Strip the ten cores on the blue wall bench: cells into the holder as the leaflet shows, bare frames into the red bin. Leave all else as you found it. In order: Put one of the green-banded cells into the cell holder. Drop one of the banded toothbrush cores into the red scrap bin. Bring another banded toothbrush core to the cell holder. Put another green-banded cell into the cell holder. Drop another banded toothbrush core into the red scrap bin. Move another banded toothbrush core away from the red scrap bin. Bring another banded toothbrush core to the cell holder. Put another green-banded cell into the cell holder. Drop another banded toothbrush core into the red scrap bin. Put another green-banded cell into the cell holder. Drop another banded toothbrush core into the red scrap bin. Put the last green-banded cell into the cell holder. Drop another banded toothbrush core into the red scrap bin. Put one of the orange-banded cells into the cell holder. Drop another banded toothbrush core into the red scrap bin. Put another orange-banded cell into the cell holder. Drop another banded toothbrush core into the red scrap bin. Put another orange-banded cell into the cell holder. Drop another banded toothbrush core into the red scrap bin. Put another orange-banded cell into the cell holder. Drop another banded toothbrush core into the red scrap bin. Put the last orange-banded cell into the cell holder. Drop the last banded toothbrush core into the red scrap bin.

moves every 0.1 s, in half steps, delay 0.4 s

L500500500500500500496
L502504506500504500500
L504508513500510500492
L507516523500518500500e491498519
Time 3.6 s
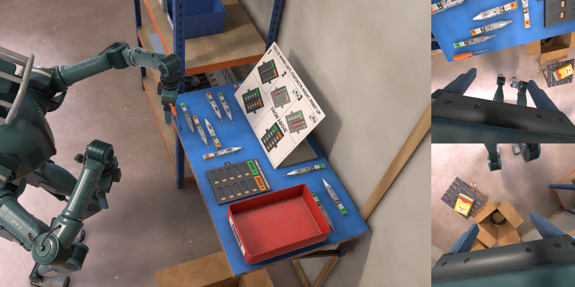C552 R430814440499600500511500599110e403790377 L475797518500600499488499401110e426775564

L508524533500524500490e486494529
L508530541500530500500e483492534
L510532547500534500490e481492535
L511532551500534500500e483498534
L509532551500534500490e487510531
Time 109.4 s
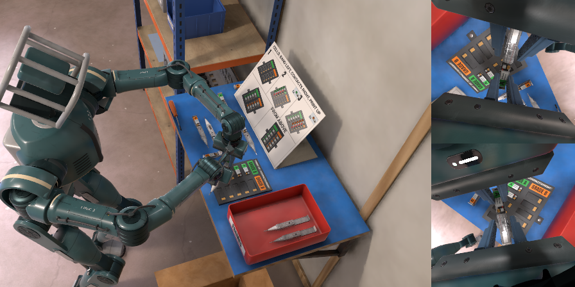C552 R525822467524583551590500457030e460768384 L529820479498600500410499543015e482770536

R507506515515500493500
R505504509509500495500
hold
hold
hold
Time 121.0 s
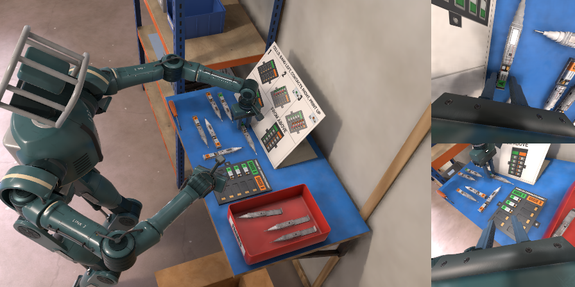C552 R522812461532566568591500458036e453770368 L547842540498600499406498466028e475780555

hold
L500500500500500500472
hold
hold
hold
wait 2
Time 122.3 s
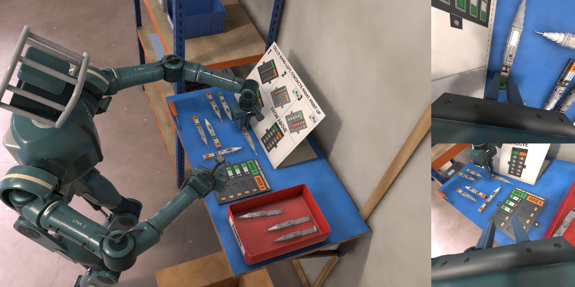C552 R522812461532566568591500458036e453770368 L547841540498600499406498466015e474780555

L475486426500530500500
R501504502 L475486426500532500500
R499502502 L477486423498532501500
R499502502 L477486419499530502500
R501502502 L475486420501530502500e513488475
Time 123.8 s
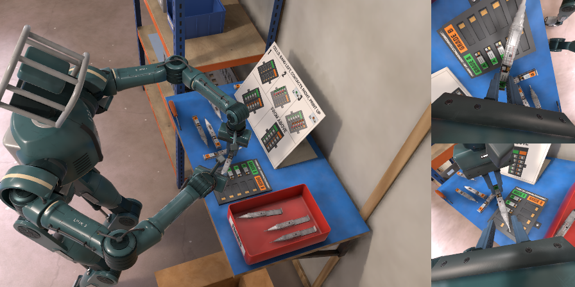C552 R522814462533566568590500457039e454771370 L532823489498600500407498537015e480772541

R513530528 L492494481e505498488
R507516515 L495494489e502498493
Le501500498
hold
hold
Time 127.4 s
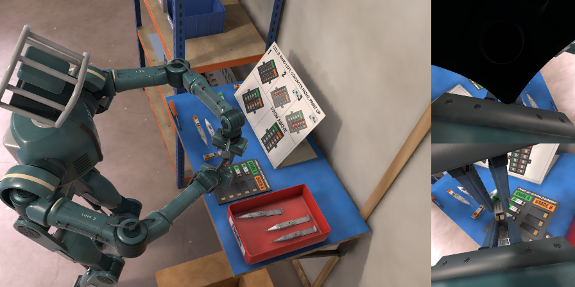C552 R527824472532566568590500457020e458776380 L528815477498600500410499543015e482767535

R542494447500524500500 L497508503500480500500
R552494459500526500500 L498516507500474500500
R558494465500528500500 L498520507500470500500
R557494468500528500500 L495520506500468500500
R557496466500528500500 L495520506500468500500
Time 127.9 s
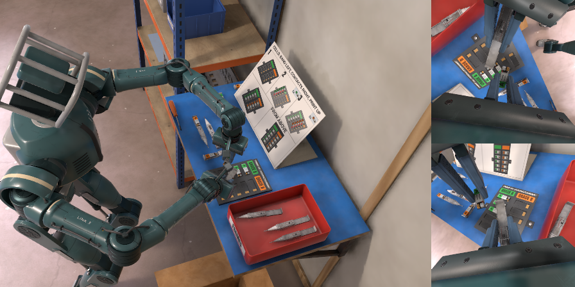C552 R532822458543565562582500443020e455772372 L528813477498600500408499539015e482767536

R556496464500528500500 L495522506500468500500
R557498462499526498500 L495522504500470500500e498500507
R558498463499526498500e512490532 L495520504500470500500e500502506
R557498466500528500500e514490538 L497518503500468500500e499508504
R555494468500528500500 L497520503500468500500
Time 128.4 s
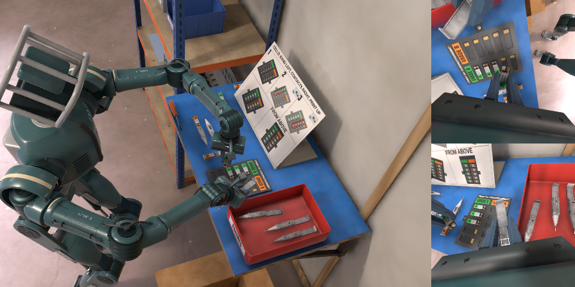C552 R547821448557566549565500424020e457769377 L527818479499600499401499511015e481770538

R553502467498528501500 L497524503500470500500
R550506466498526501500 L497524503500472500500
R545512469500524500500 L495528504500474500500
R530536480499520498500 L496540501500484500500
R514558491499514498500 L500550500
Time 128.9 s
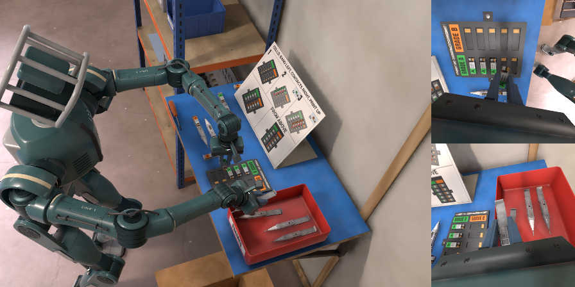C552 R562820439568565534544500410020e461769387 L526824480499600499402499482015e481772539

R506558498500508500500 L500546500
R503542497500506500500 L500532500
R499520498 L500516500
hold
hold
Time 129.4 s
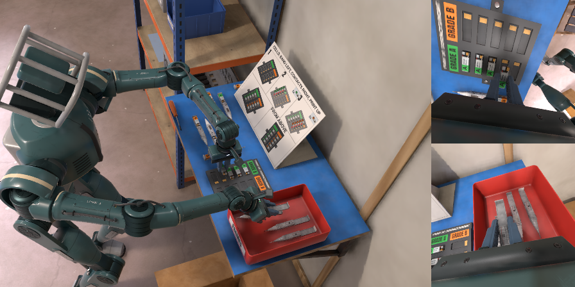C552 R570829433573565521528500404020e462776396 L525834480499600499406499467015e481777540

hold
R500500500500500500515
R500500500500500500510 L499500498
L501502498
L501506498
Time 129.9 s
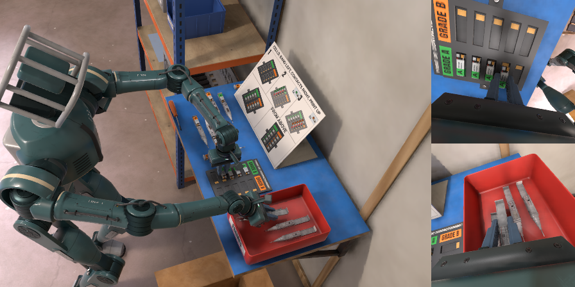C552 R570833433573565519526500403020e462777397 L525837480499600499405499468015e481778540

L498510501
L498508501
L500504500
L501506498
L502508499
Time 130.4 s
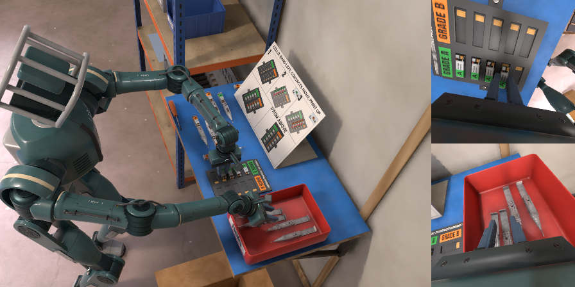C552 R570833433573565519526500403030e462777397 L525838480499600499405499468015e481778539

L502508501
L501506502500498500500
L500506500
L498504501500500500500
L498504501
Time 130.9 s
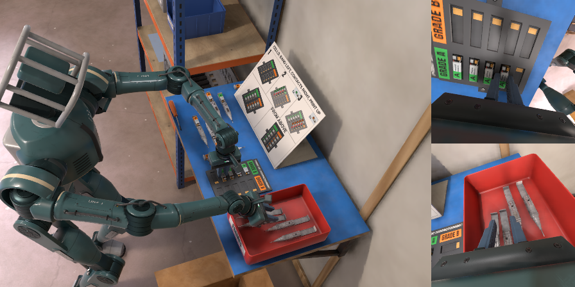C552 R570833433573565519526500403030e462777397 L525840480499600499405499468015e481780539

L498506501
L500500500
hold
hold
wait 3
L500500500500500500515
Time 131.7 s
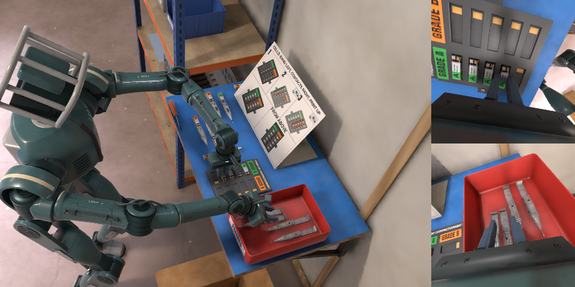C552 R570833433573565519526500403030e462777397 L525841480499600499406499467015e481780539

L500500500500500500505
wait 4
R495484497 L500492500
R490466495 L500482500
R487444491 L500470500
R488434493 L501464504500500500504
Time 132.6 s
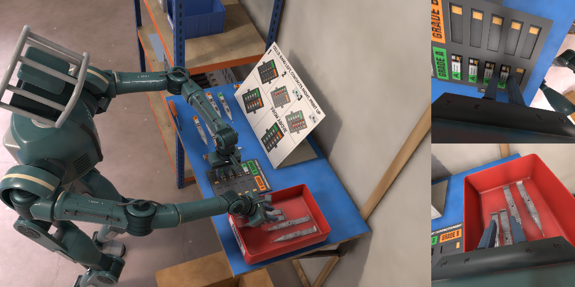C552 R570833433573565519526500403030e462777397 L525841480499600499406499467020e481780539

R490444495 L504470526
R491466499 L508480554
R496484501 L509490577
L509498583
L512500586e478494553
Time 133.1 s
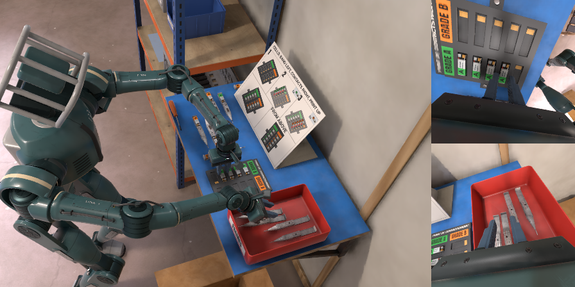C552 R568822431573565519526500403030e462769391 L525835480499600499406499467024e481778540

L516498585500500500504e479492546
L516496587e476496545
L515496590e476496543
L515498591e478496538
L515496590
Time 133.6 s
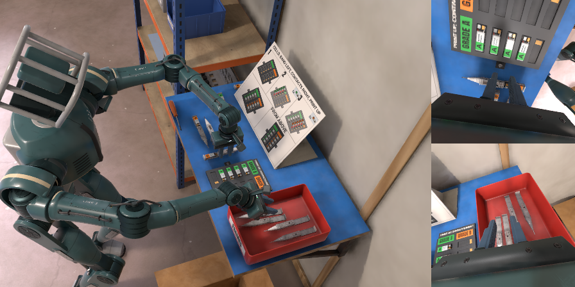C552 R567818431573565519526500403030e461766389 L528833501499600499406499467024e475776555

L513494590
L513494590
L514496592
R498502501 L513498590500500500505
R488500508500494500500 L510498581
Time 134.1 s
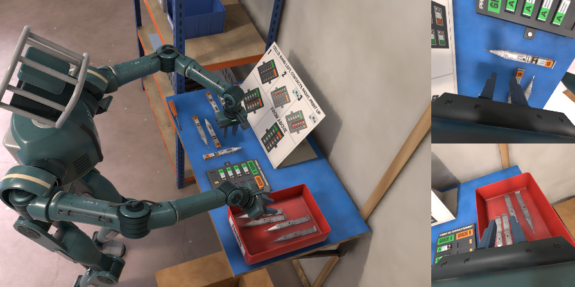C552 R567818431573565519526500403030e461765389 L532831525499600498406499467028e468775566

R476498516500486500505 L505500570
R458496527500476500500 L497500557502498499497e486492517
R443494538500468500500 L491502551
R438492544500466500500 L489500545
R440494543500466500500 L488502543500500500507
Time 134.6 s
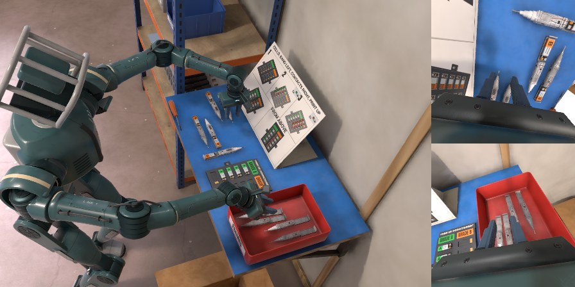C552 R565818432573565522529500404030e460764386 L535830548499600498406498467033e463775571

R439496542500466500500 L489502545
R440496537501466502500 L486502544
R440494537501466502500 L486504542
R438492536500464500500 L485504540
R436492536500464500500 L486504542
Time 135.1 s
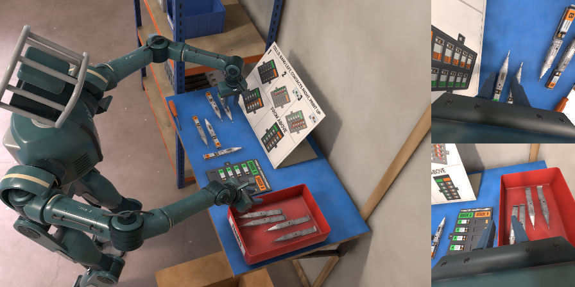C552 R551816443564565541555499416035e456763376 L533831562499600498406499466030e459775576

R434490537500466500504 L486502544
R433490539501466502500 L486502544
R437492540501466502500 L488506541
R451494530500474500497 L492522534
R467496516500484500500 L494538523
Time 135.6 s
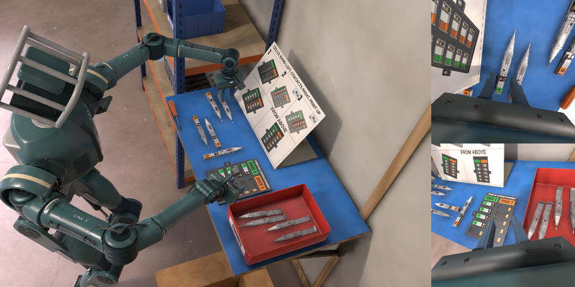C552 R534814453547565559578499438035e453767369 L529832573499600499406499466030e454775580

R483498507501492502500 L497544511
L499540504
L502524499
hold
hold
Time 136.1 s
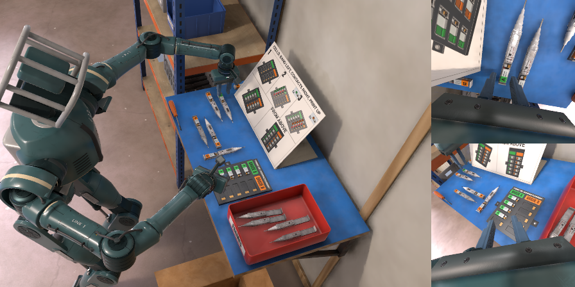C552 R522812460533566568590499457036e453769367 L526836581499600498406499466030e452776582

hold
L495504497500502500500
L490506495500504500500
L491504497
hold
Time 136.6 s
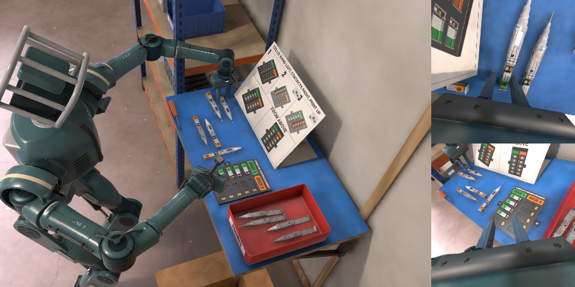C552 R521812460532566568591500458036e453769367 L526842582499600499406499466030e452778581

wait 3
L500498500
L501496502
L501496502
hold
hold
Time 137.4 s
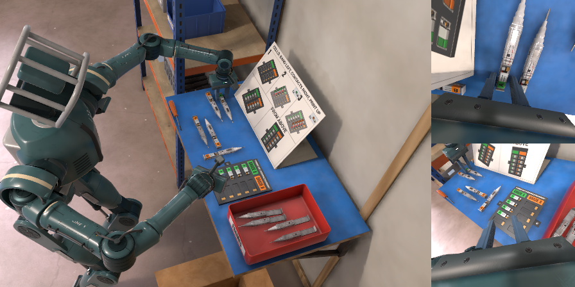C552 R521812460532566568591500458036e453769367 L525842581499600499405499468030e451778582

hold
hold
L500500500500502500470
hold
hold
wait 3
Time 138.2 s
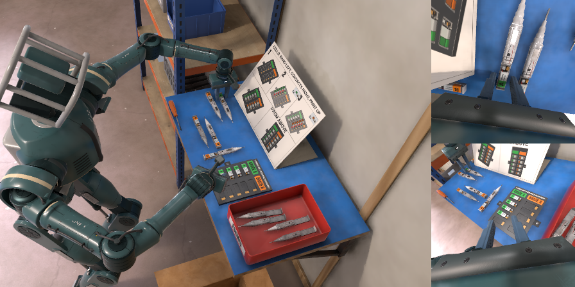C552 R521812460532566568591500458036e453769367 L525842581499600499405499469025e451778582

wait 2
L500484500
L499466498
L505452488e500480500
L509452474
L517470447
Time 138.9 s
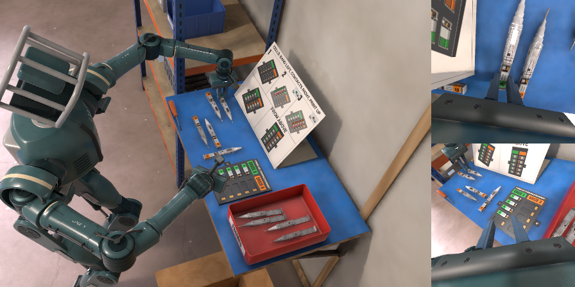C552 R521812460532566568591500458036e453769367 L525841581499600499405498469015e451778582

L522490422500498500500
L525496411
L523494411
L524492413e538494467
L522492416500502500500
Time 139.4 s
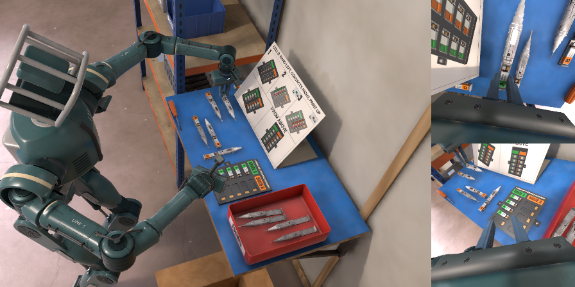C552 R521812460532566568591500458036e453769367 L527832573499600499405499469015e452775581

R501502502 L513494412500512500500
R503502503 L503494407500522500500
R503504503 L499490408498528501500
L500484410498530501500
R501502502 L500482412500530500500e529490464
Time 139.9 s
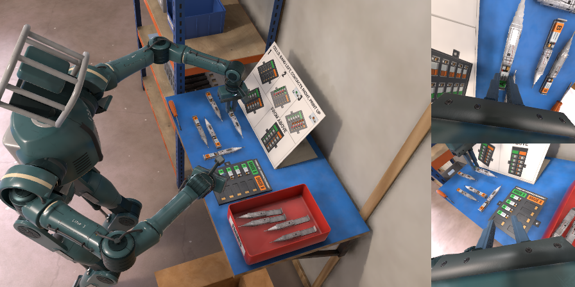C552 R521812461532566568591500458036e453769368 L534830547499600499404499471015e463775572

R501502504 L500484412500532500500e528488462
R501502504e501498502 L498484411500532500500
R501502502e501494502 L496482411500530500500
R501502502e501496502 L493482410500530500500
R501504502e501500502 L493490408498530501500
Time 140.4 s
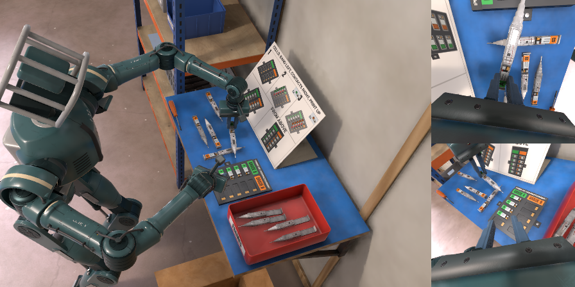C552 R521813461532566568591500458036e453770368 L534827526499600500400499495015e469774565

R502500501 L497490409498530501500
R501504504500500500503 L498492411500530500500
R504508507 L494490412499528498500
R509516514500500500495 L490492419499524498500
R516530531 L488494441500514500500
